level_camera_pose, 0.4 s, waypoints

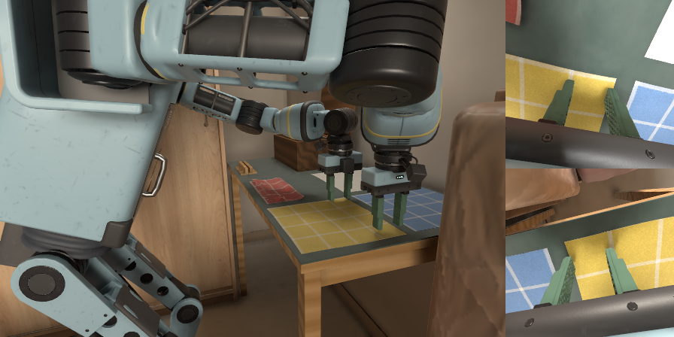R 280 269 535, 0 100 0, -97 0 -23, 41. L 232 273 721, 0 100 0, 97 0 24, 41. Base. Camera 1073, -1 24 97, 100 6 0
R570567384500600500403500477041 L558568430500600500597500524041 B500500500

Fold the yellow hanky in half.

R570569384500600500403500477041 L558570430500600500597500524041
